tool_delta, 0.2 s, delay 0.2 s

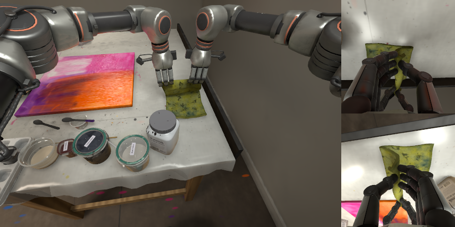R 101 397 549, -11 99 5, 9 6 -99, 2, tips 0 -9 144, 23 8 145, 0 11 147, -23 6 146. L -21 399 539, 10 99 6, -9 -5 99, 2, tips 0 9 144, 23 -10 146, 0 -11 147, -23 -6 146. Base. Camera 517, 0 75 66, 100 0 0

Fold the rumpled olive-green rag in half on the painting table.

R512519516490500500498t500503499i500500500m500495498r500500500 L494481516510500498498t500497499i500500499m500504498r500500500 B500500500
